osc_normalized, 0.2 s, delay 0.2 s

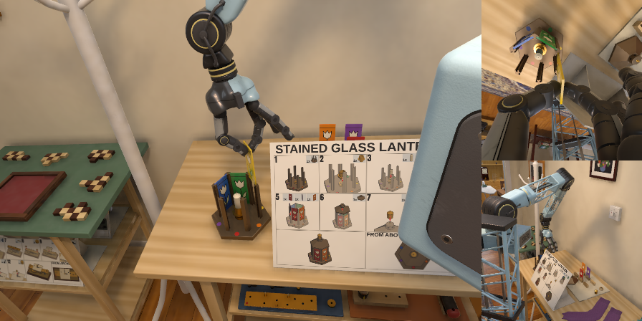R 689 -47 239, -17 -7 -98, -25 -96 11, 0, tips 0 -12 175, 30 94 176, 0 9 177, -30 100 175. Camera 143 308 680, 69 -42 -60, -59 -79 -13

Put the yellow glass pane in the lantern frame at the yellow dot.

[0.005, 0.005, -0.203, 0.000, 0.000, 0.000, 1.00, 0.000, 0.000, 0.000, 0.000, 0.000, 0.000, 0.000, 0.000, 0.000, 0.000, 0.000, 0.000]
